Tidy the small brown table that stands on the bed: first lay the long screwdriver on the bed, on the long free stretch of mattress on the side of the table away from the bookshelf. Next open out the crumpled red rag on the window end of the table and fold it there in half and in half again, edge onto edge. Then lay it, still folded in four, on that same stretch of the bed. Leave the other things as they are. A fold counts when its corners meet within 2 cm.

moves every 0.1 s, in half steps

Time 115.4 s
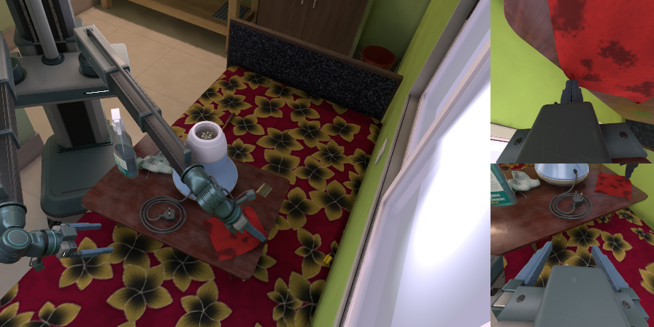C549 R425750374563562546558501419080e375710368 L543756384568573494464541584000e486710409

L496492502500500500516
hold
hold
hold
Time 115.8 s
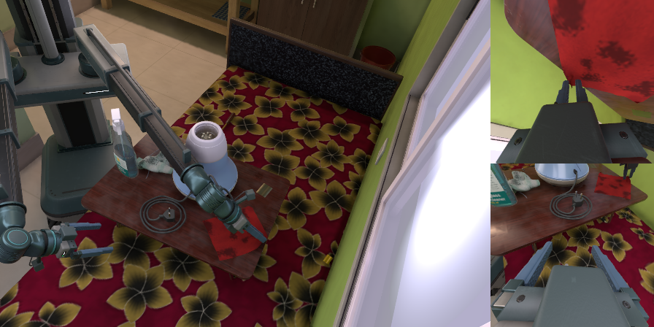C549 R425750374563562546558501419080e375710368 L542756384568573494464541584016e485710409

hold
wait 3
R499492502 L499490502
R497480500e498484499 L499478502e501484498
R497462500e498468499 L499462502e501468498
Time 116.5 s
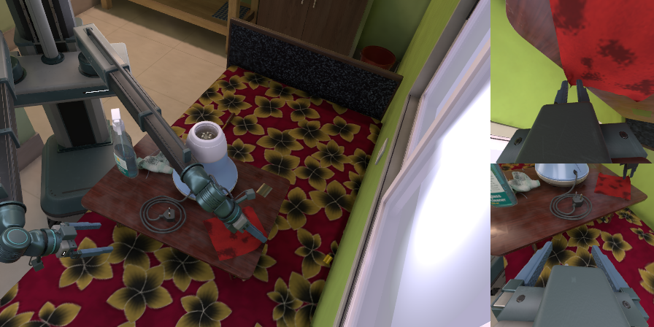C549 R425748374563562546558501419080e375709368 L542755384568573494464541584016e485709409

R499448502e497458498 L499446502e498458499
R499438502e495456496 L499436502e496456499
R499438502e495456496 L499436502e494456498
R499442502e497456498 L499442502e498456499
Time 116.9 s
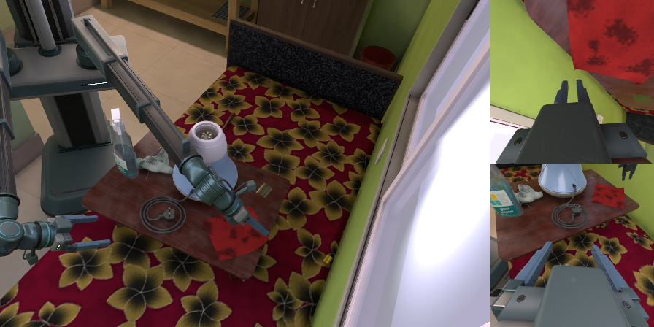C549 R425738374564561546558501419080e374699368 L542744384570571493465542584016e485699410

R499444502e498456499 L499444502e500456497
R499444502e498456499 L499444502e500456497
R499446502e500456500 L499444502e500456497
R499456502e503456502 L499454502e505456496
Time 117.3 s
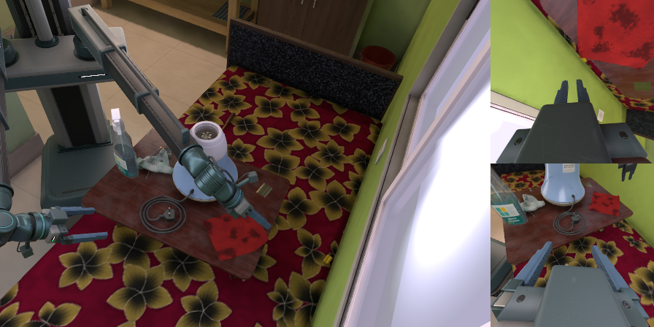C549 R425728374564561546558501419080e374689368 L542734384570571493465542584016e485689409

R499472502e504470501 L499470502e507470498
hold
L498496499
hold
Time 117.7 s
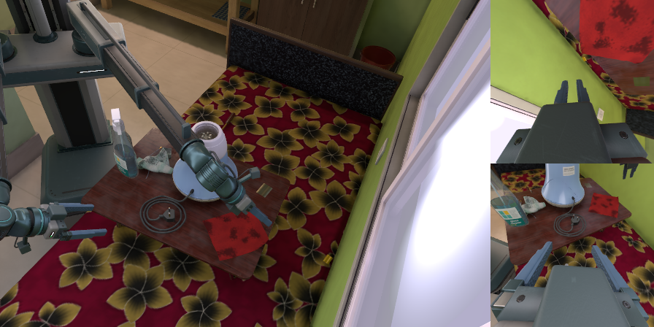C549 R425725374563562546558501419080e375685368 L543731384568573494464541584016e486685409

hold
hold
L492500504489486504508
L484506508474468511500
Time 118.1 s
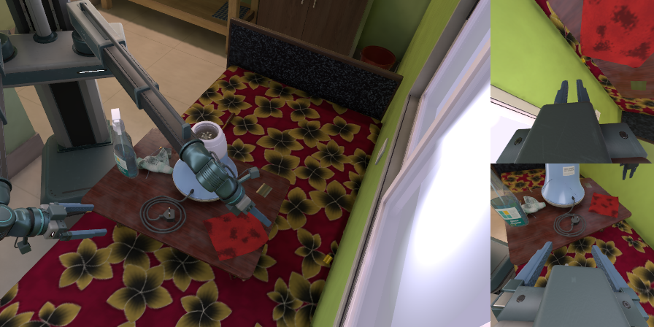C549 R425725374563562546558501419080e375685368 L542732385567574494457545578016e486685409

L476514509460450517500
L470520510452436521500
L469520511450428523500
L466518512453424522500
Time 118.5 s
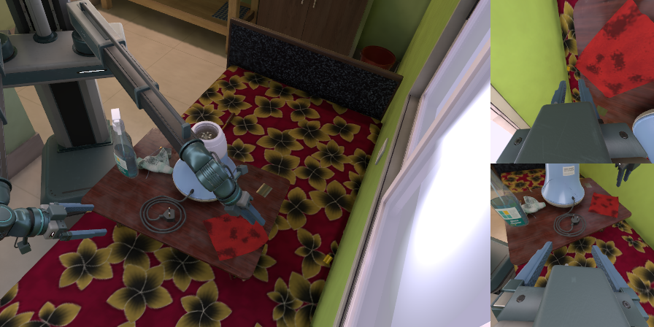C549 R425725374563562546558501419080e375685368 L535737387557582497422555529024e485685410

L466516512454422521500
L467516510457422520500
L468514513458420519500
L468512513462418517500
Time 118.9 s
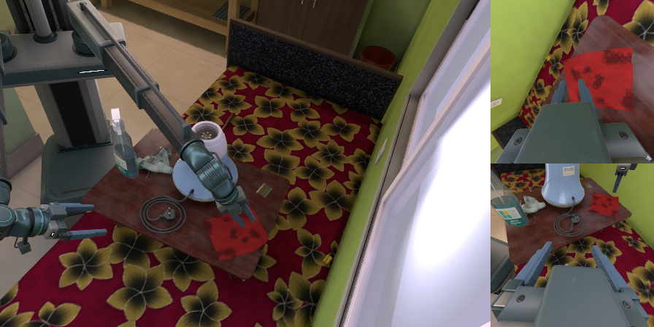C549 R425725374563562546558501419080e375685368 L528741389546589500418543463024e486685410

L466510512465418516500
L467510510466416515500
L467508510469414514500
L469508511472414514500
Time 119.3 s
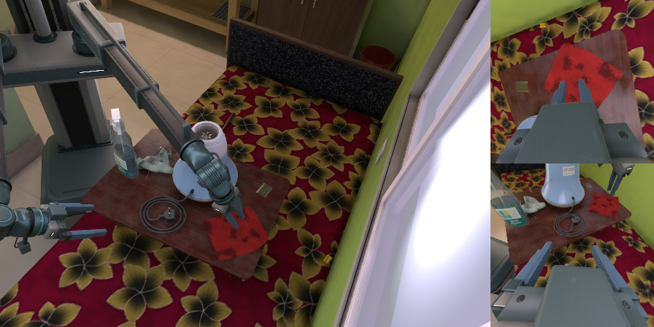C549 R425725374563562546558501419080e375685368 L521744391535594504455520413024e486685410

L469506511475414513500
L466506512476412512500
L466504512479410512500
L467502510483410510500
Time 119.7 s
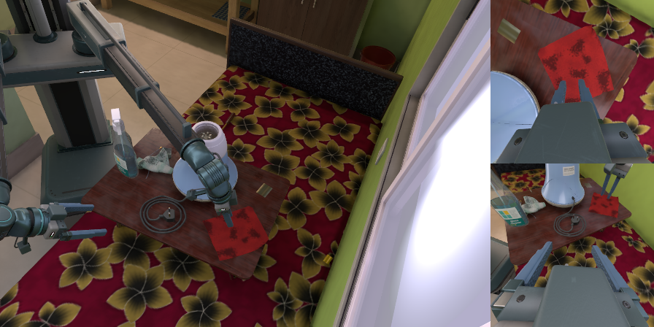C549 R425725374563562546558501419080e375685368 L515747393523597506519502402024e486685410

L469502511484410508500
L466500512487410508500
L468500513490410507500
L467498510492408507500
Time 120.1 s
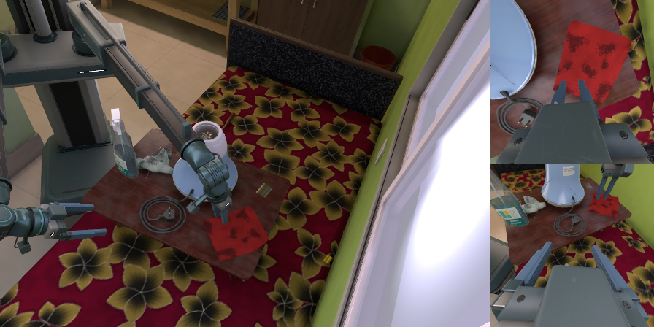C549 R425725374563562546558501419080e375685368 L508748395512599509577497436024e486685411

L467498510495408506500
L467496510496408505500
L468496513499408504500
L469494511502412504500
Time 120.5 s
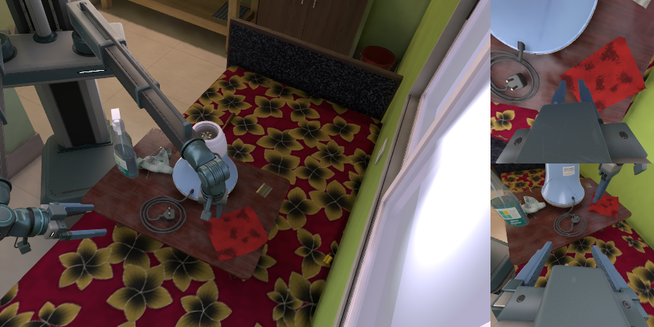C549 R425725374563562546558501419080e375685368 L501748398500599512600500500024e486685411

L474494508503428502500
L481494506504448501500
L489494504502472501500
hold
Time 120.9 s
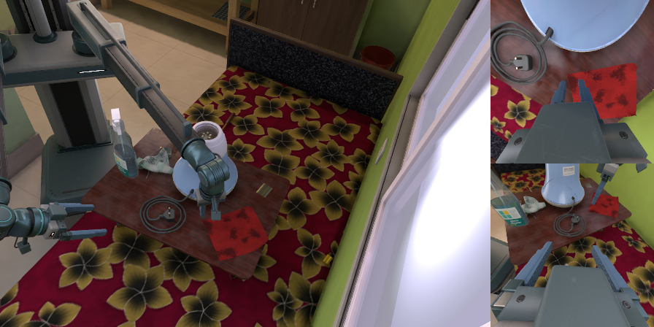C549 R425725374563562546558501419080e375685368 L498748398495599513595501532024e486685411

hold
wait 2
L493494502501498498500
L489494502
L490494503
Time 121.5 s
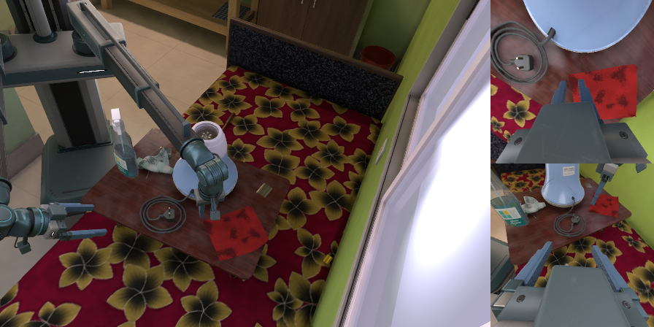C549 R425725374563562546558501419080e375685368 L497748398496599513594500533024e485685411

hold
hold
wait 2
L499496502
R497504500e498510499 L499506502e501510496
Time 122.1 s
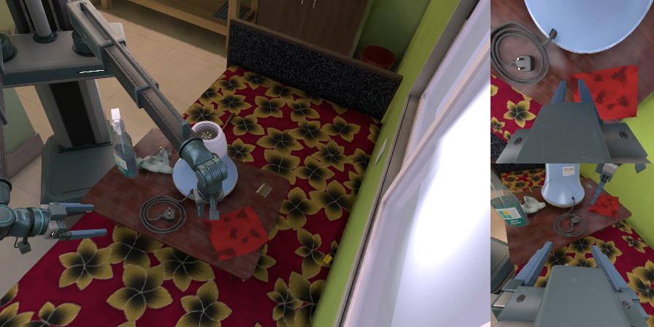C549 R425725374563562546558501419080e375685368 L496748399496599513594500533024e485685411

R497522500e498528499 L497522500e501528496
R499536502e500540500 L498536499e501540496
R499540502e500544500 L500540500e501544496
R499534502e500540500 L499534502e501540498
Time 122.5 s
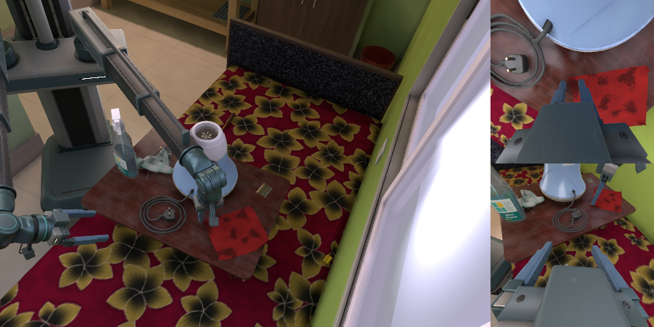C549 R425733374563562546558501419080e375693368 L496756398496599513594500533024e485693411

R499520502e500526497 L499520502e500526497
hold
hold
hold
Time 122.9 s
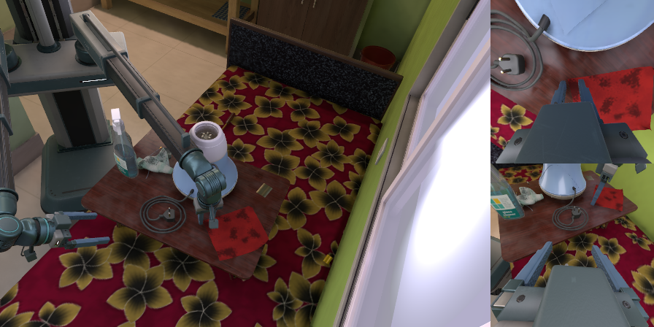C549 R425735374563562546558501419080e375696368 L496758398496599513594500533024e485696411

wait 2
R499498502 L499498502
R499502502 L499502502
R499504502 L499504502
hold
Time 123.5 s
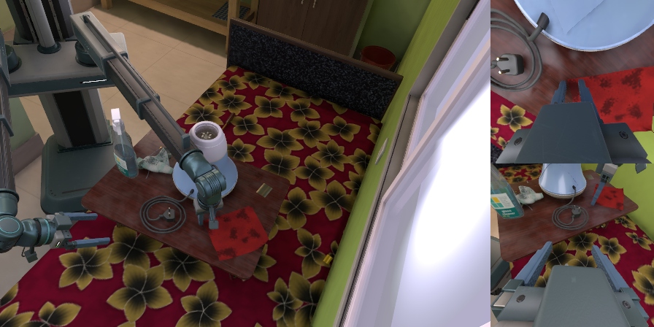C549 R425737374563562546558501419080e375697368 L496760399496599513594500533024e485697411

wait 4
R497496500
hold
hold
hold
L499496502
hold
R500496500 L499496502
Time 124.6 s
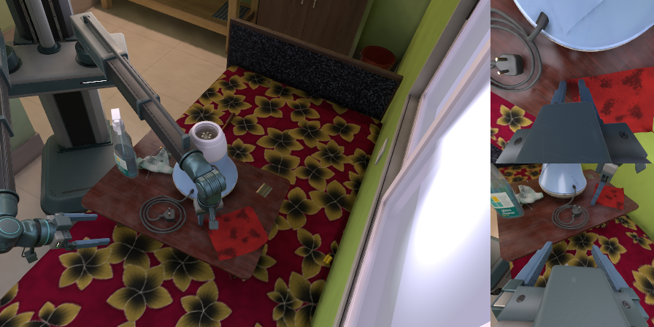C549 R425737374563562546558501419080e374697368 L496760399496599513595500533024e485697411

hold
R499496502
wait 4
L497498500
R499496502
hold
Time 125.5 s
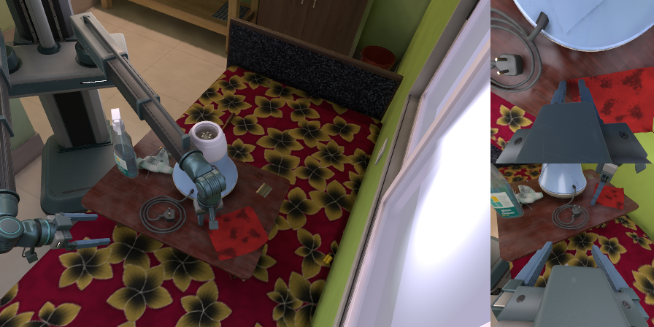C549 R425737374563562546558500419080e375698368 L496760399496599513594500533024e485698411

hold
hold
L499496502500500500476
hold
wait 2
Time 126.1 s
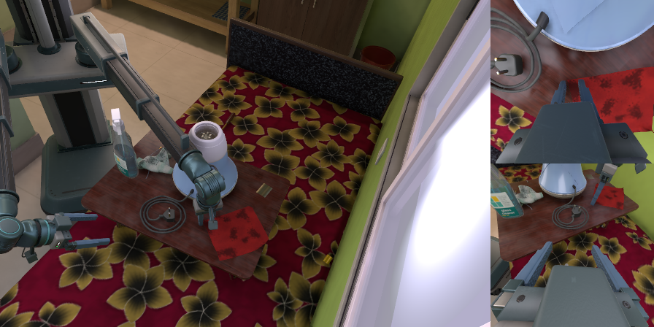C549 R425737374563562546558500419080e375698368 L496760399497599514594499533020e484698411

hold
hold
hold
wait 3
R499494502 L496494499
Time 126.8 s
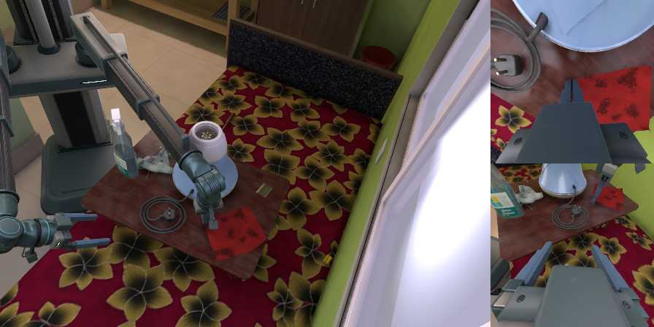C549 R425737374563562546558500419080e375698368 L496760399497599514594499533002e485698411

R499484502e500488500 L496484499e502488497
R499468502e498472499 L497468500e502472497
R499458502e498464499 L499458502e504464498
R497462500e498468499 L499462502e504468498
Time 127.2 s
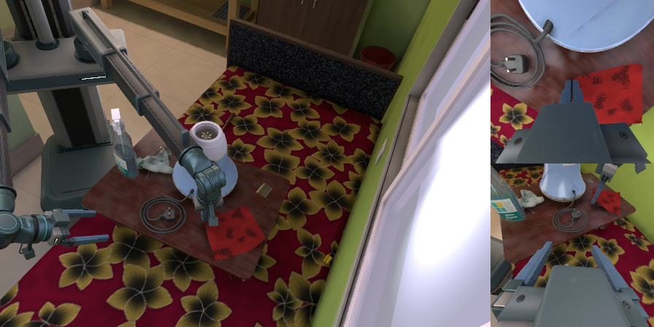C549 R425731374563562546558500419080e375693368 L496754399496599513594499533002e484693411

R497478500 L499478502
hold
hold
R499496502
hold
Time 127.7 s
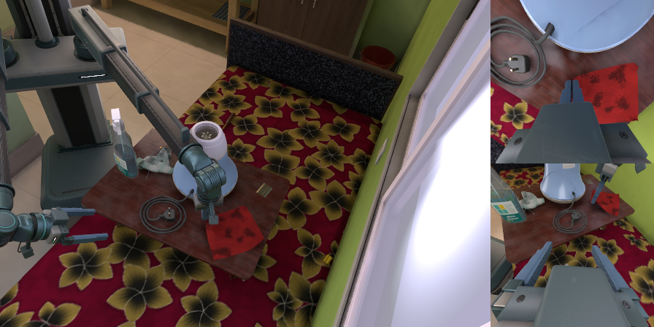C549 R425730374563562546558501419080e374691368 L496753399496599513594499533002e484691411

hold
R499488502 L499488502
R499480502e500486500 L499480502e502486497
R499476502e501482498 L499476502e502482497
R499482502e501488498 L499482502e502488497
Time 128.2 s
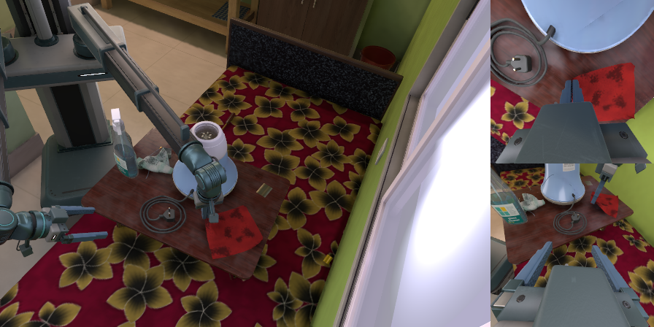C549 R425728374563562546558501419080e375688368 L496751399496599513594499533002e484688411

hold
hold
L489496504502498504500
L480492510506498509500
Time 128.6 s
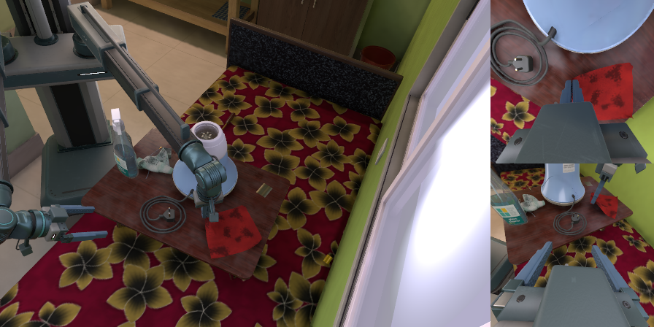C549 R425727374563562546558501419080e375688368 L496750399495599514594500533002e484688411

L482492517508500509500
L493490522510500503500
L512490527512500494500
L529490527514502485500
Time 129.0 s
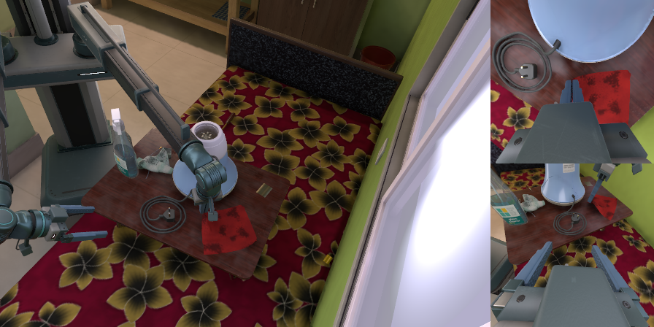C549 R425727374563562546558501419080e375688368 L495749403493598521594500533002e485688411

L540490523514504481500
L544488521514506478500
L544486521513506480500
L542484521513506480500
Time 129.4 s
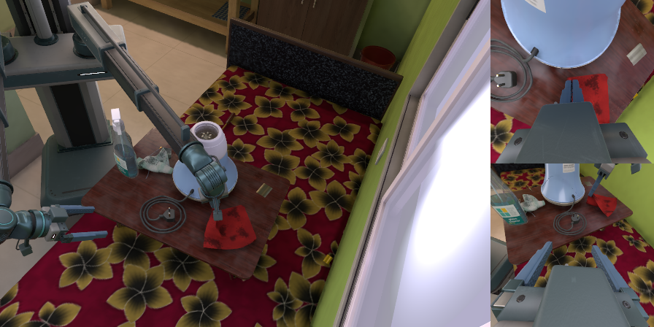C549 R425727374563562546558501419080e375688368 L504748408508595531594483529002e485688410

L534484515510506483500
L523486510508504486500
L512490507
hold
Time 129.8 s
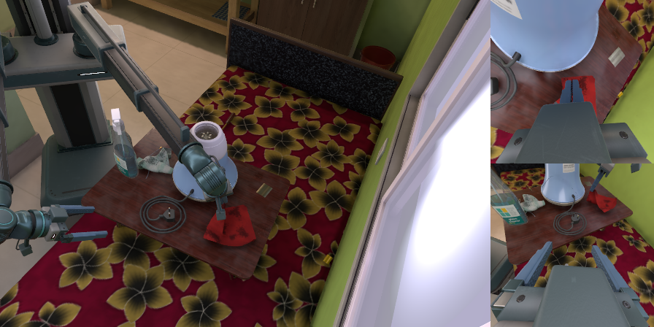C549 R425727374563562546558501419080e375688368 L510746410517592536593473525002e485688409

hold
hold
R499500502 L497500500
R499510502e498516499 L497510500e500516497
R497518500e498524499 L499518502e500524497
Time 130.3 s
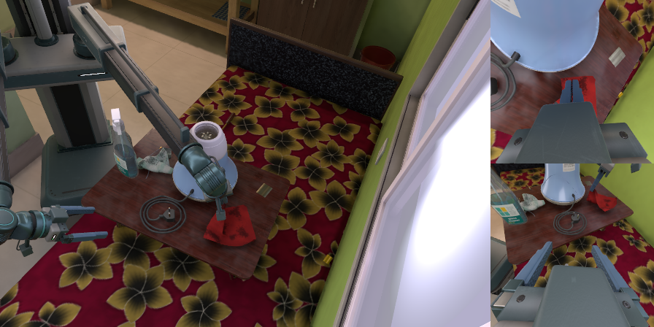C549 R425729374563562546558501419080e375689368 L510747411517592536593473525002e485689409

R497518500e498522499 L499518502e501522498
hold
hold
hold
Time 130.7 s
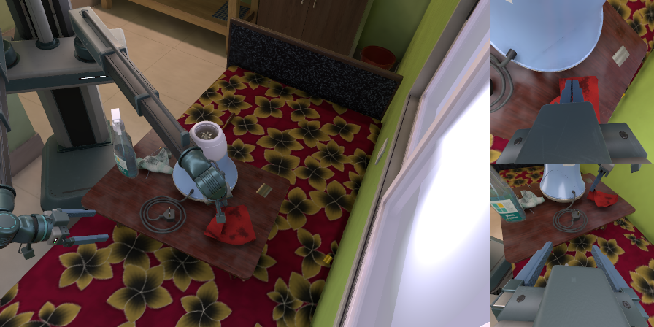C549 R425732374563562546558501419080e374692368 L510750411517592536593473525002e485692409

hold
hold
L502494501500500497500
L515488506503504492500
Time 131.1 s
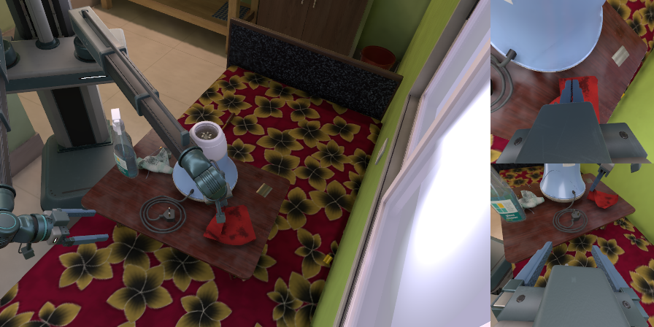C549 R425732374563562546558501419080e374692368 L510750411518592536593472525002e485692409

L530482510508508486500
L536480512508510483500
L535478514509508482500
L535474514509508482500
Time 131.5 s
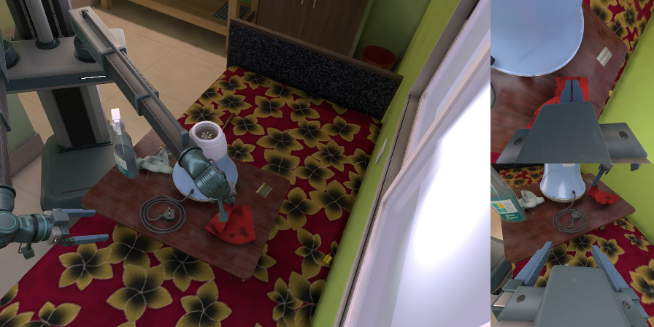C549 R425732374563562546558501419080e374692368 L517747413530587539590461518002e484692409

L532474511509508484500
L518482506506506489500
L506490502
hold
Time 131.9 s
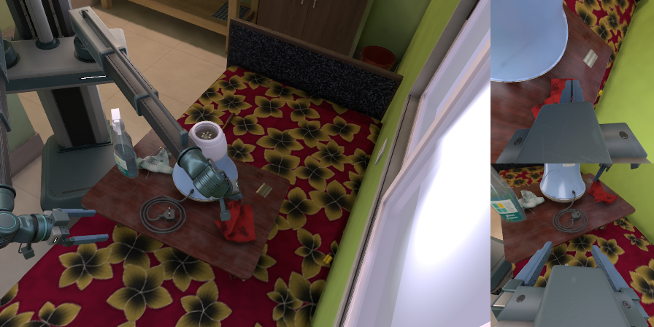C549 R425732374563562546558501419080e374692368 L522744414538583542588453512002e484692409

hold
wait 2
R499500502 L499500502
R499514502e501518498 L499512502e500518497
R499530502e501534498 L499528502e501534498
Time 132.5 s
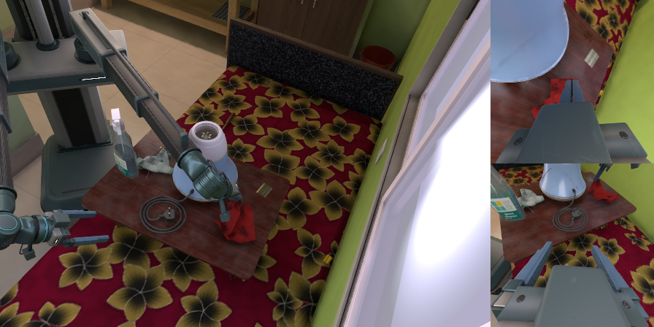C549 R425734374563563546558501419080e374694368 L522747414538583542588453512002e484694409

R500538500e501542498 L497538500e501542498
R499536502e500542497 L497536500e500542497
R499524502e498530499 L499524502e500530497
hold
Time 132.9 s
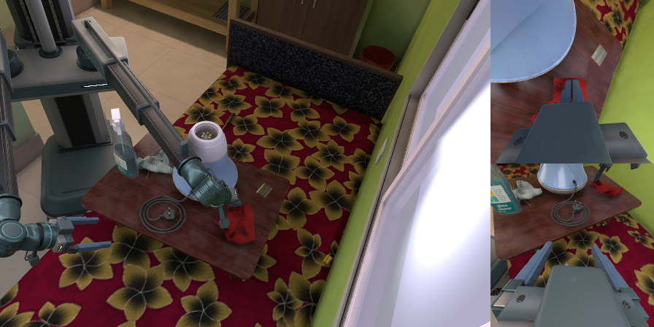C549 R425742374563562546558501419080e375702368 L522754414538582542588453512002e484702409

hold
hold
hold
L512486504505504494500
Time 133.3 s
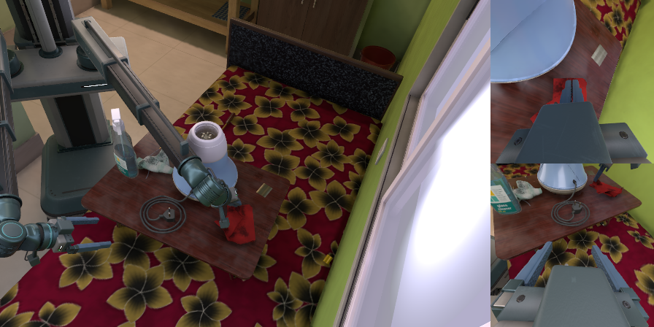C549 R425742374563562546558501419080e375702368 L522754415539582542587453512002e484702409

L525476507508508486500
L531470506509510484500
L531468506510510483500
L528466506512510484500
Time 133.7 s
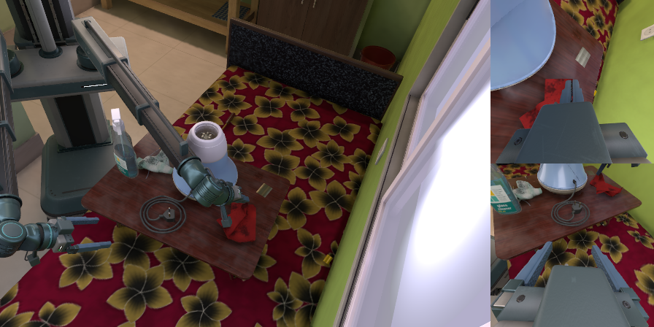C549 R425742374563562546558501419080e375702368 L529749416550574545582443502002e483702409

L525468507511510486500
L515478504
L503488502502502497500
hold
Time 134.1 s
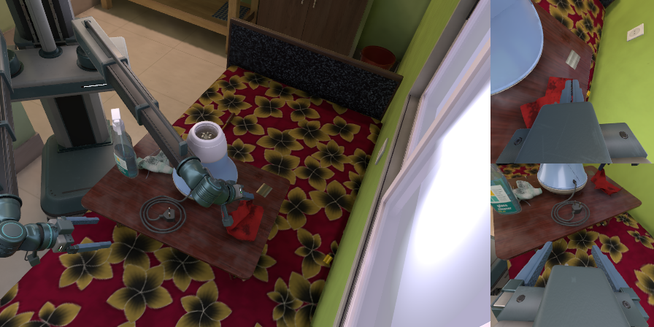C549 R425742374563562546558501419080e375702368 L532746416556569546579439496002e483702409

hold
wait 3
R499498502 L499498502
R499510502e498514499 L499510502e500514500
R499526502e498530499 L499524502e500530500
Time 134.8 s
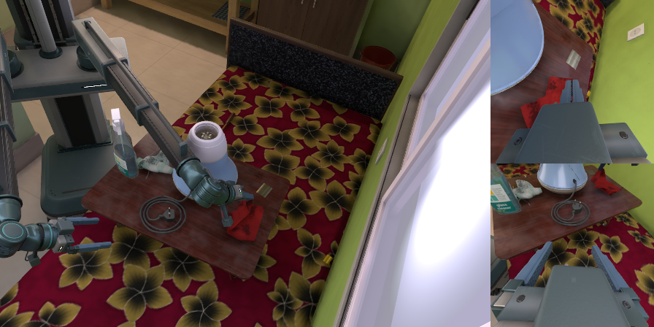C549 R425743374563562546558500419080e375703368 L532747416555570546579439497002e483703409

R497536500e498540499 L499534502e500540500
R497532500e498538499 L499532502e501538498
R499520502e498526499 L499520502e501526498
hold
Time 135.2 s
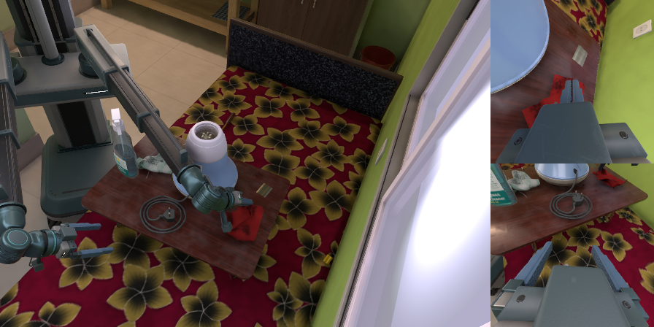C549 R425750374563562546558501419080e374711368 L532755416556569546579439496002e483711409

R499494502
hold
hold
hold
L508488499504508498500
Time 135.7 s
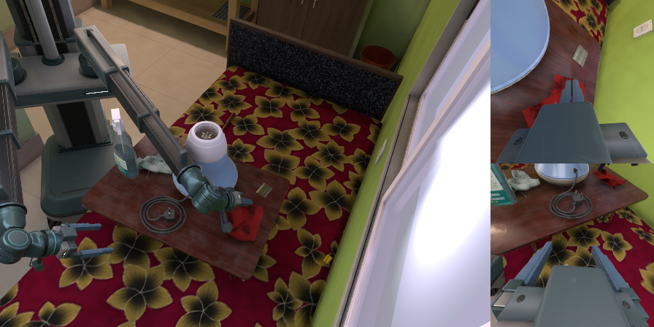C549 R425750374563562546558501419080e375711368 L532755416556569546579439496002e483711409

L520484497510516497500
L525482497513518500500
L526480499514516498500
L526480499512516497500
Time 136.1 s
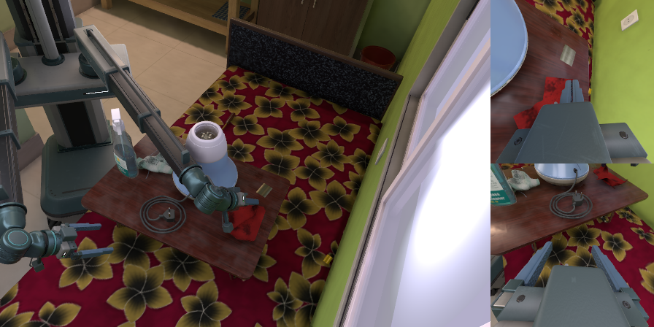C549 R425750374563562546558501419080e375711368 L537752416562565544577440480002e484711409

L523480500512516497500
L513486500508510499500
hold
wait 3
R499496502
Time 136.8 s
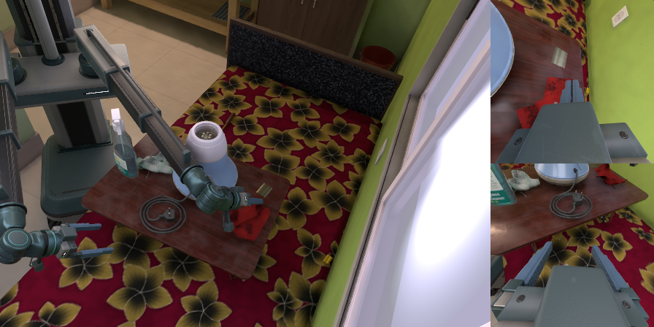C549 R425750374563562546558501419080e375711368 L540750415565562544575440473002e485711409

R499504502e500510500 L499504502e500510497
R499518502e498524499 L499516502e501524498
R497526500e498532499 L499526502e500532497
R497520500e498526499 L497520500e500526497
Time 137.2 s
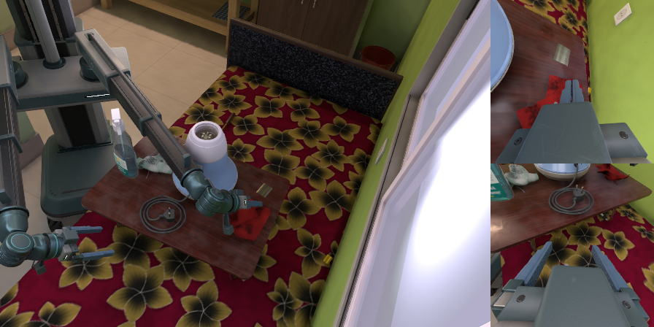C549 R425755374563562546558501419080e375715368 L540755416565562544575440473002e485715409

R499506502e500512500 L497506500e500512497
hold
hold
hold
hold
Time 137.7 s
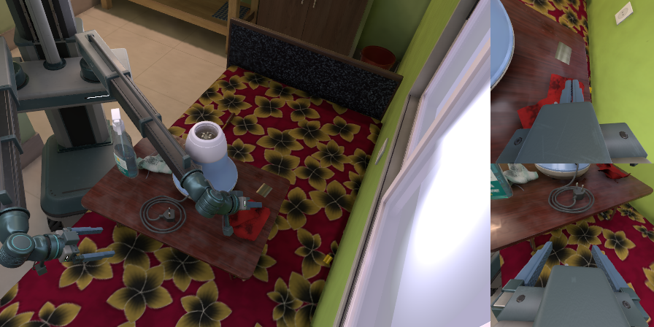C549 R425756374563562546558501419080e375716368 L540756415565562544575440473002e485716409

L490496490502504501500
L478496479502506501500
L473494472503508500500
L472494474503508500500
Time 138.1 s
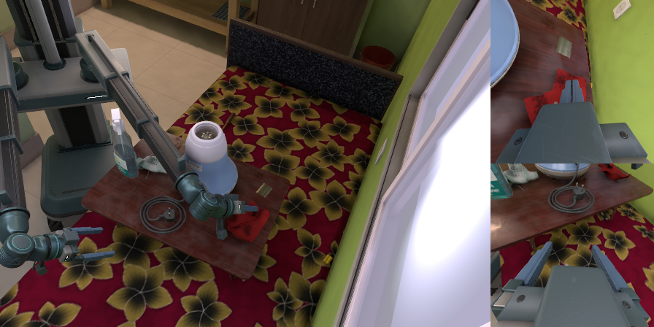C549 R425756374563562546558501419080e375716368 L536756411566562541575441468002e482716407

L472494474503508502500
L475494476503508502500
L485494486
L494494495
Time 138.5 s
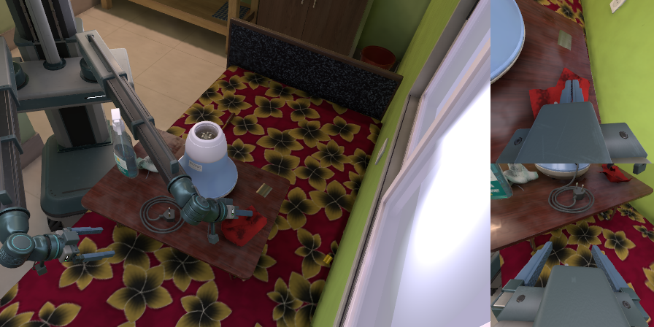C549 R425756374563562546558501419080e375716368 L532756407567562540574443464002e477716403

hold
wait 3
L499494502500500500514
hold
hold
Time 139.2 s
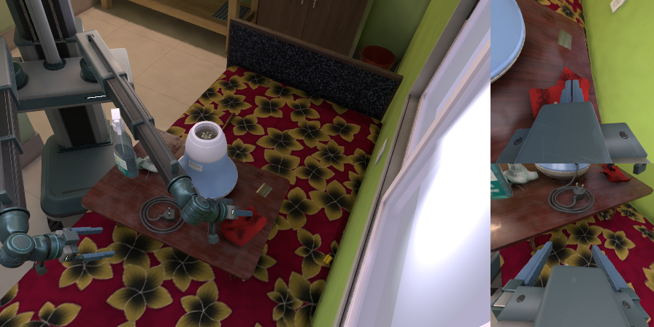C549 R425756374563562546558501419080e375716368 L532756406567562540574443464003e477716403

hold
hold
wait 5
R499486502e498492499 L499486502e500492500
R499472502e498478499 L499472502e500478500
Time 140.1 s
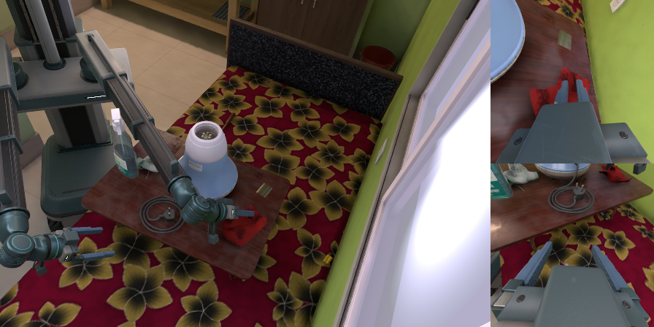C549 R425755374563562546558501419080e375716368 L532755406567562540574443464016e477716403

R499456502e500464497 L499454502e498464499
R497444500e498456496 L499442502e497456498
R497438500e496456495 L499438502e495456496
R500438500e496456495 L497440500e497456498
